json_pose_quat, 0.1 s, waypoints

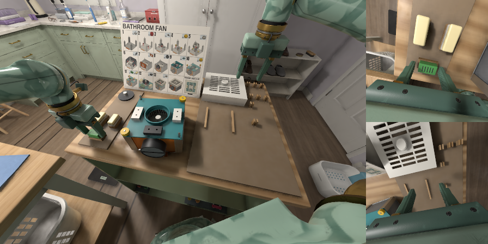R 508 -369 1033, 0 0 -100, -49 -87 0, 60. L 524 213 901, 0 1 -100, -47 -88 -1, 58. Base. Head -17 50. Camera 186 -22 1263, 61 -19 -77, -29 -96 0
{"right": {"position": [0.508, -0.369, 1.033], "rotation": [0.001, -0.967, 0.253, -0.001], "gripper": 0.060}, "left": {"position": [0.524, 0.213, 0.901], "rotation": [0.004, -0.970, 0.241, 0.000], "gripper": 0.058}, "base": [0.000, 0.000, 0.000], "head": [-0.296, 0.874]}

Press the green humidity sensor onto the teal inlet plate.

{"right": {"position": [0.508, -0.369, 1.034], "rotation": [0.002, -0.966, 0.260, 0.001]}, "left": {"position": [0.523, 0.212, 0.897], "rotation": [0.000, -0.971, 0.240, -0.008]}}
